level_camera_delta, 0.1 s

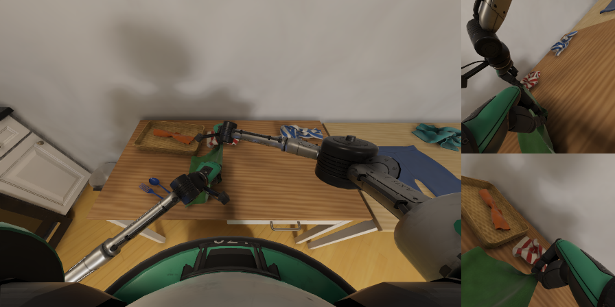R -54 549 503, -3 99 13, -24 -13 96, 0, tips 8 41 123, 18 44 123, 7 45 63, -10 42 56, -22 42 51. L -55 549 297, 7 98 16, -35 18 -92, 0, tips 16 -40 125, 16 -53 126, 6 -45 63, -10 -43 56, -22 -42 51. Base. Head 0 52. Camera 1502, 0 79 62, 100 0 0

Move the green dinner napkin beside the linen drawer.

R519516501499502500500t509517495i502487494m500499500r500500500l501499501 L518516499499498501500t502479492i504520492m500500500r500500500l501501501 B500500500 E500500
